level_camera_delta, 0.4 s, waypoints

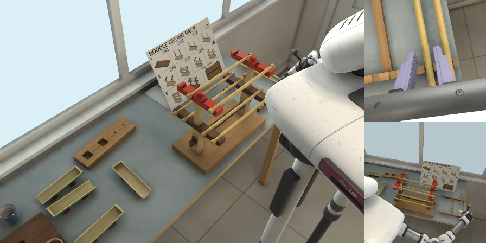R 497 1040 1290, -42 82 39, 68 0 73, 26. Base. Camera 1100, 0 72 69, 100 0 0

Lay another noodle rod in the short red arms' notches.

R475533523500500500500 B500500500
